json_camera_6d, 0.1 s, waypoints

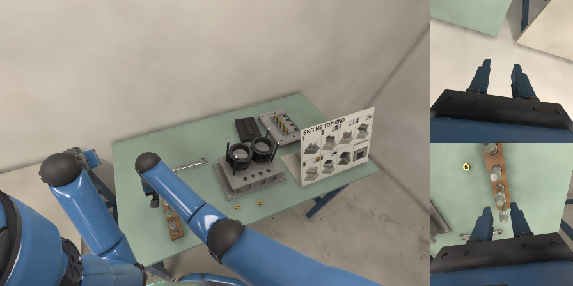R -202 202 795, 0 61 79, -94 28 -22, 34. L -412 59 661, -34 0 94, -86 40 -31, 40. Base. Camera 924, 0 -62 -79
{"right": {"position": [-0.202, 0.202, 0.795], "rotation": [0.351, 0.740, -0.575, -0.936, 0.275, -0.217], "gripper": 0.034}, "left": {"position": [-0.412, 0.059, 0.661], "rotation": [0.377, 0.917, 0.131, -0.862, 0.399, -0.312], "gripper": 0.040}, "base": [0.000, 0.000, 0.000]}

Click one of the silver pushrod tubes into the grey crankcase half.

{"right": {"position": [-0.198, 0.229, 0.826], "rotation": [0.351, 0.740, -0.574, -0.937, 0.275, -0.218], "gripper": 0.034}, "left": {"position": [-0.413, 0.059, 0.661], "rotation": [0.377, 0.917, 0.131, -0.862, 0.399, -0.312], "gripper": 0.040}, "base": [0.001, 0.000, -0.001]}
